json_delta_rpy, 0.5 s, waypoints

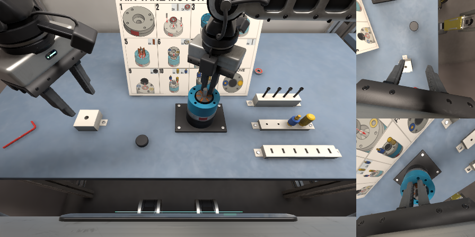R 411 -80 124, -1 0 -100, -52 -86 0, 11. L 313 199 192, 0 0 -100, -93 36 0, 50. Base. Head 0 57. Camera 110 0 437, 54 0 -84, 0 -100 0

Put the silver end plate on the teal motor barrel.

{"right": {"position": {"x": -1.9, "y": 1.2, "z": 24.2}, "grip": 0.14}, "left": {"position": {"x": 0.1, "y": 0.2, "z": 0.1}}, "base": {"forward": -0.6, "left": 0.0, "turn_left": 0.0}, "head": {"pan": 0.0, "tilt": -0.1}}
